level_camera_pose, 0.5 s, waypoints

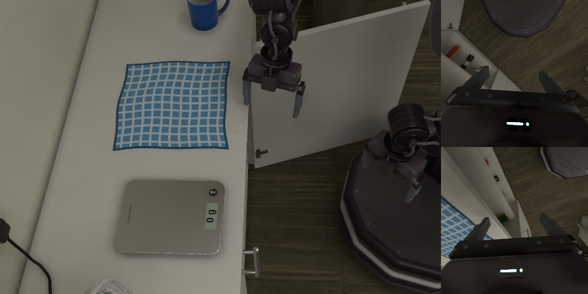R 40 975 747, -8 98 -20, 93 0 -37, 110. L 287 1033 569, 0 100 0, 66 0 -75, 110. Camera 1734, -7 84 55, 100 8 0
R510744437492598480593500463110 L572758392500600500566500425110

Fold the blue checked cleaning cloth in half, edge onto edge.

R487723428472593475596527493110
